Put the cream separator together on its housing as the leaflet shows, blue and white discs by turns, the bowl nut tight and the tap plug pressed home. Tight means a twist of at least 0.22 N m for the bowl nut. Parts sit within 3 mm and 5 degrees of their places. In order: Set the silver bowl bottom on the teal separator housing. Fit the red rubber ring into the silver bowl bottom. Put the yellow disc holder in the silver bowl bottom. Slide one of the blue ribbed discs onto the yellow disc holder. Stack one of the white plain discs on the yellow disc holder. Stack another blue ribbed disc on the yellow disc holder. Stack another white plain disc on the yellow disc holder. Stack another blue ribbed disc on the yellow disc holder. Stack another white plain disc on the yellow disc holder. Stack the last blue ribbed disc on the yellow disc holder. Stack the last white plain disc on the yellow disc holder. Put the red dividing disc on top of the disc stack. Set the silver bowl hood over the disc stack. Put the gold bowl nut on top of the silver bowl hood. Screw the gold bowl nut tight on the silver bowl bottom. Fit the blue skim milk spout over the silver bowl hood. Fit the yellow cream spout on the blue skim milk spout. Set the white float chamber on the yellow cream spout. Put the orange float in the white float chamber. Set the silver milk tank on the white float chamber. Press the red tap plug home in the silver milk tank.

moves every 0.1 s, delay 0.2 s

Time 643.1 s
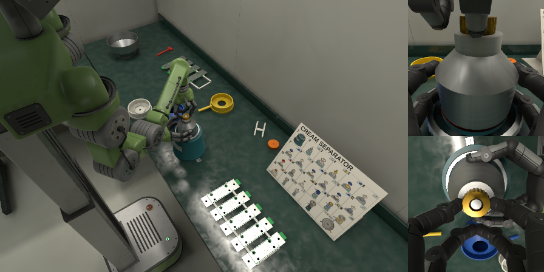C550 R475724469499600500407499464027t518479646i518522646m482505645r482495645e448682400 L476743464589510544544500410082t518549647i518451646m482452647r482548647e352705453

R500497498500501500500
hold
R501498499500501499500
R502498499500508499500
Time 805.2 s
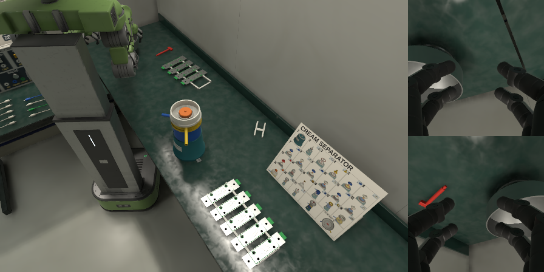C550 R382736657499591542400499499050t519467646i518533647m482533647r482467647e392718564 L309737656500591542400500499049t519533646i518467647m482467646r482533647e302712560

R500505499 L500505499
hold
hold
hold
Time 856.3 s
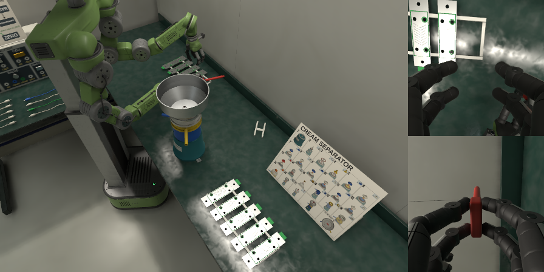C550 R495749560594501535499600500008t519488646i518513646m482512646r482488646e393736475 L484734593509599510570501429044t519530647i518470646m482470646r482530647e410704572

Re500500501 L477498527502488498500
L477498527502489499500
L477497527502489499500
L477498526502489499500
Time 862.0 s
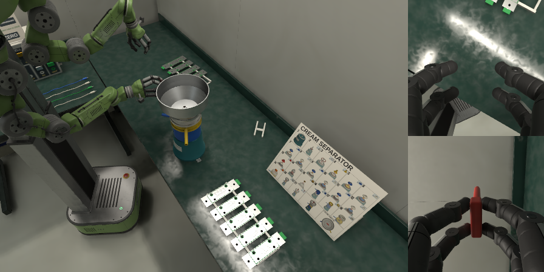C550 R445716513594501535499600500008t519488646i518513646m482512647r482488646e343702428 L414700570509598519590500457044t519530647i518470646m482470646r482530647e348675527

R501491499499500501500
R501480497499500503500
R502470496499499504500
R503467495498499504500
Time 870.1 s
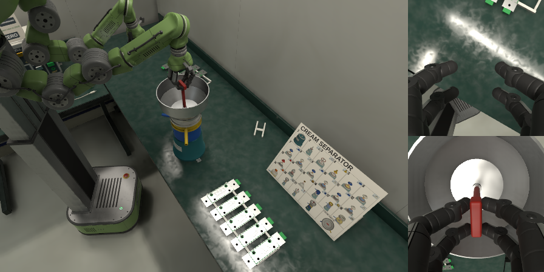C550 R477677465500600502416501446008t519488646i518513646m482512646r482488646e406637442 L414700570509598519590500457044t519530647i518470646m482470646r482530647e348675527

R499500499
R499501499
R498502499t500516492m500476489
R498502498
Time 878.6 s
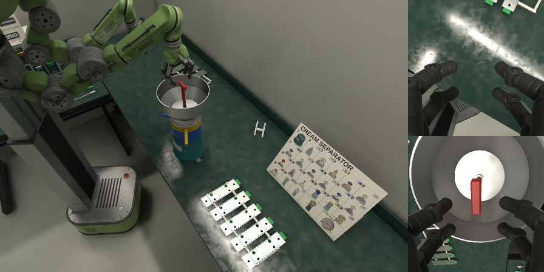C550 R474670469506600505416508446056t519464646i518536647m482536647r482465647e402637442 L414700570509598519590500457044t519530647i518470646m482470646r482530647e348675527

R483494514504500493500e481512501
R481495514504500493500
R478496514505500493500
R475498516505499493500
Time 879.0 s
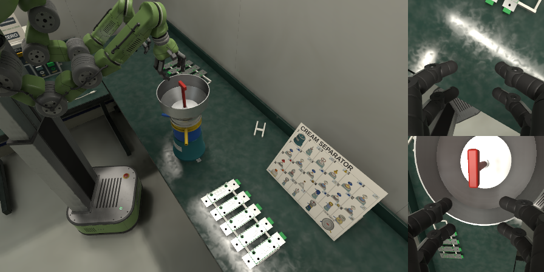C550 R467668475517598511418520447056t519464646i518536647m482536647r482465647e393644443 L414700570509598519590500457044t519530647i518470646m482470646r482530647e348675527

R474499516505499493500
R474500516505499493500
R474500515505499493500
R474499514505499493500
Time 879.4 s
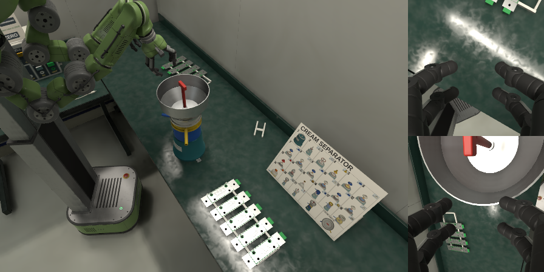C550 R458667482527595518421533448056t519464646i518536647m482536647r482465647e384652443 L414700570509598519590500457044t519530647i518470646m482470646r482530647e348675527

R474500514505500494500
R473502514505500494500
R473504514505499493500
R474505514504498494500
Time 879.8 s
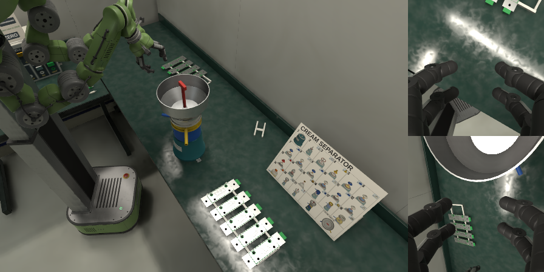C550 R447666489537590525425545451056t519464646i518536647m482536647r482465647e375661443 L414700570509598519590500457044t519530647i518470646m482470646r482530647e348675527

R475506513503498495500
R476508512503498496500
R477510512503497497500
R478511512503497497500
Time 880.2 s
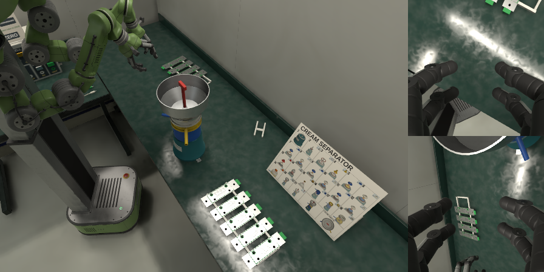C550 R437668495544584531431554452056t519464646i518536647m482536647r482465647e366670443 L414700570509598519590500457044t519530647i518470646m482470646r482530647e348675527

R478512511503497497500
R478513510503497497500
R478513509502497497500
R480511508502497497500
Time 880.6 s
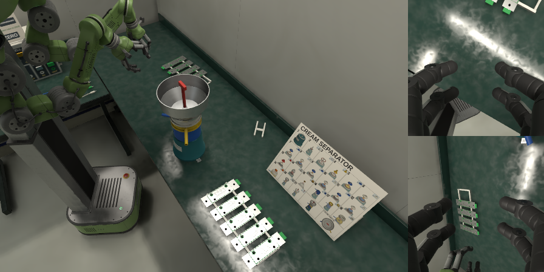C550 R428673501547580536435560452056t519464646i518536647m482536647r482465647e359678441 L414700570509598519590500457044t519530647i518470646m482470646r482530647e348675527

R484509507502498497500
R491505504
hold
R499500500
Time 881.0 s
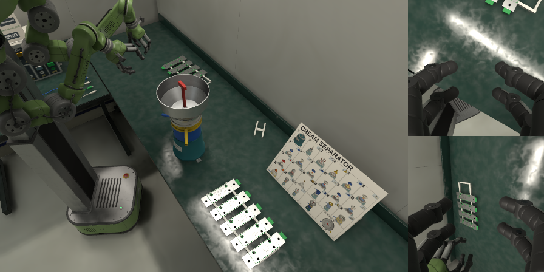C550 R420677505550577540440564452056t519464646i518536647m482536647r482465647e354684438 L414700570509598519590500457044t519530647i518470646m482470646r482530647e348675527

R499500499
hold
hold
hold
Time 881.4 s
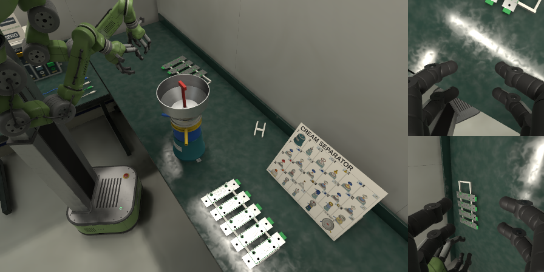C550 R420678505550577540440564452056t519464646i518536647m482536647r482465647e353685438 L414700570509598519590500457044t519530647i518470646m482470646r482530647e348675527

hold
hold
hold
hold
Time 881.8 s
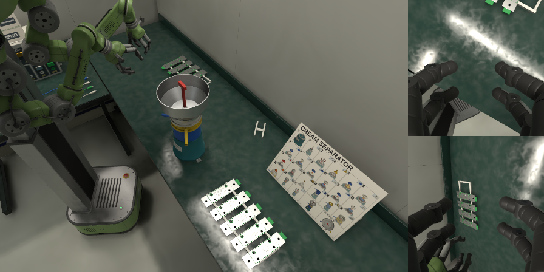C550 R420678505550577541440564452056t519464646i518536647m482536647r482465647e353685438 L414700570509598519590500457044t519530647i518470646m482470646r482530647e348675527

hold
hold
hold
hold
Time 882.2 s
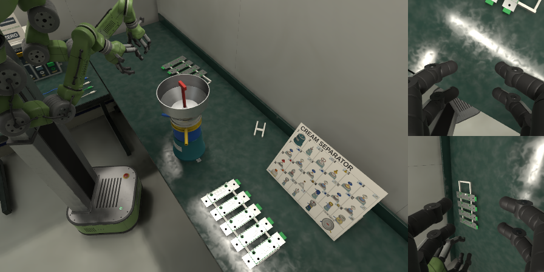C550 R420678505550577540440564452056t519464646i518536647m482536647r482465647e353685438 L414700570509598519590500457044t519530647i518470646m482470646r482530647e348675527

done
